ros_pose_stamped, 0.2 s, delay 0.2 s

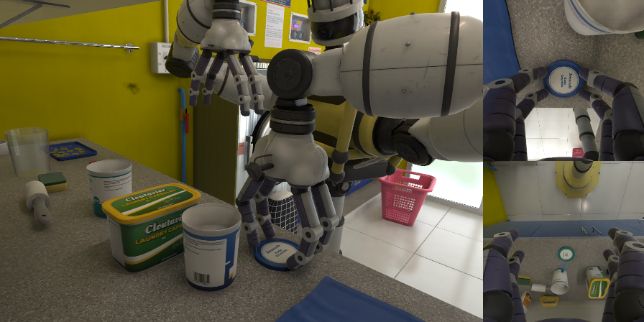R 467 0 262, 0 0 -100, -39 92 0, 202, tips 29 -117 235, 29 116 235, -29 116 235, -29 -116 235. L 497 439 31, 0 0 -100, 39 -92 0, 73, tips 30 48 235, 29 -51 235, -29 -51 235, -29 52 235. Camera 818 938 382, -39 -87 -29, -92 40 4
right_pose: {position: {x: 0.4673, y: 0.0002, z: 0.2616}, orientation: {x: -0.201, y: 0.980, z: 0.000, w: 0.000}}
right_gripper: {position: 0.2017}
right_thumb: {thumb_x: 0.0295, thumb_y: -0.1166, thumb_z: 0.2346}
right_index: {index_x: 0.0295, index_y: 0.1164, index_z: 0.2347}
right_middle: {middle_x: -0.0295, middle_y: 0.1164, middle_z: 0.2347}
right_ring: {ring_x: -0.0295, ring_y: -0.1164, ring_z: 0.2347}
left_pose: {position: {x: 0.4972, y: 0.4392, z: 0.0309}, orientation: {x: 0.980, y: 0.201, z: 0.001, w: 0.001}}
left_gripper: {position: 0.0733}
left_thumb: {thumb_x: 0.0296, thumb_y: 0.0480, thumb_z: 0.2346}
left_index: {index_x: 0.0295, index_y: -0.0509, index_z: 0.2349}
left_middle: {middle_x: -0.0295, middle_y: -0.0507, middle_z: 0.2348}
left_ring: {ring_x: -0.0295, ring_y: 0.0521, ring_z: 0.2351}

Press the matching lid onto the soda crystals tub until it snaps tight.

right_pose: {position: {x: 0.4673, y: 0.0003, z: 0.2617}, orientation: {x: -0.201, y: 0.980, z: 0.000, w: 0.000}}
left_pose: {position: {x: 0.4983, y: 0.4403, z: 0.0687}, orientation: {x: 0.980, y: 0.201, z: 0.001, w: 0.001}}
left_gripper: {position: 0.0586}
left_thumb: {thumb_x: 0.0295, thumb_y: 0.0415, thumb_z: 0.2334}
left_index: {index_x: 0.0295, index_y: -0.0384, index_z: 0.2327}
left_middle: {middle_x: -0.0295, middle_y: -0.0385, middle_z: 0.2328}
left_ring: {ring_x: -0.0295, ring_y: 0.0381, ring_z: 0.2330}
